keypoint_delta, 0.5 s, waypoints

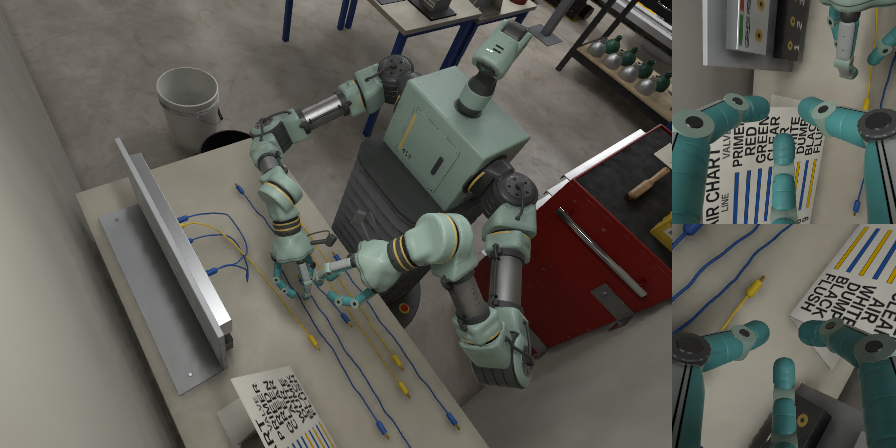R 92 853 361, 32 73 -61, -60 -35 -72, 26, tips 0 -21 147, 18 11 147, -18 11 146. L 125 677 305, -63 77 -5, 31 32 90, 26, tips 0 21 146, 18 -10 147, -18 -11 147. Base. Camera 1018, 17 83 54, 98 -20 0

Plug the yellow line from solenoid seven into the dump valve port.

R504616482531480501534473490t500500500i500500500m499500500 L500500500498498496501501504t500500500i500500499m499500499 B500500500
